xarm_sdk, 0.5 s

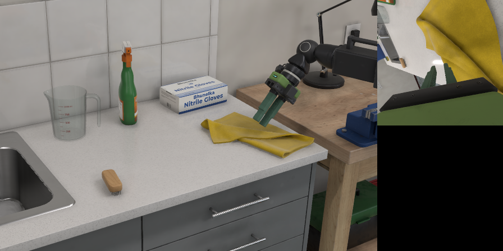R 747 -138 988, 46 47 -75, -53 -53 -66, 24. Camera 572 1633 1777, 20 -89 -42, -97 -23 2
arm.set_servo_cartesian([746.8, -137.7, 987.7, -138.8, 0.4, -44.8])
arm.set_gripper_position(188)

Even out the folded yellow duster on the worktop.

arm.set_servo_cartesian([868.4, -102.9, 961.8, -150.2, -9.5, -28.9])
arm.set_gripper_position(237)
